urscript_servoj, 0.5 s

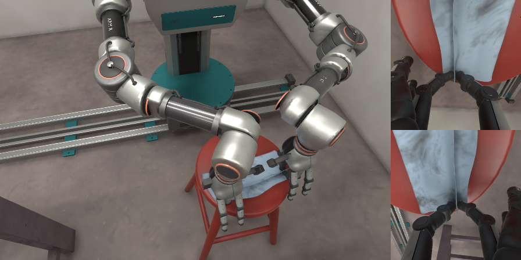R joints 78 7 -79 61 78 -96 47, 691 -70 477, -8 -2 -100, 99 12 -8, 0, tips 0 -8 146, 23 88 140, 0 8 149, -23 88 140. L joints 73 20 -75 78 77 -98 62, 662 137 475, -9 -1 -100, -99 -11 9, 0, tips 0 8 147, 23 -78 145, 0 -9 148, -23 -78 145. Torso joints 266. Base. Camera 936 -194 1135, -58 13 -81, 22 98 0
servoj([1.3540, 0.1143, -1.3813, 1.0655, 1.3601, -1.6704, 0.8124]) # right
rq_move(255) # right
set_thumb([0.000, -0.008, 0.146]) # right
set_index([0.023, 0.088, 0.140]) # right
set_middle([0.000, 0.008, 0.149]) # right
set_ring([-0.023, 0.088, 0.140]) # right
servoj([1.2817, 0.3457, -1.3065, 1.3692, 1.3489, -1.7092, 1.0902]) # left
rq_move(255) # left
set_thumb([0.000, 0.008, 0.147]) # left
set_index([0.023, -0.078, 0.145]) # left
set_middle([0.000, -0.009, 0.148]) # left
set_ring([-0.023, -0.078, 0.145]) # left
set_torso([0.266])
set_base([0.000, 0.000, 0.0000])

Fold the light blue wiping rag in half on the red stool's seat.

servoj([1.3632, 0.0804, -1.3831, 0.9875, 1.3587, -1.6621, 0.7701]) # right
rq_move(190) # right
set_thumb([0.000, -0.027, 0.145]) # right
set_index([0.023, 0.102, 0.130]) # right
set_middle([0.000, 0.025, 0.147]) # right
set_ring([-0.023, 0.102, 0.130]) # right
servoj([1.2894, 0.3269, -1.3075, 1.3189, 1.3466, -1.7046, 1.0601]) # left
rq_move(146) # left
set_thumb([0.000, 0.036, 0.145]) # left
set_index([0.023, -0.100, 0.132]) # left
set_middle([0.000, -0.040, 0.146]) # left
set_ring([-0.023, -0.100, 0.132]) # left
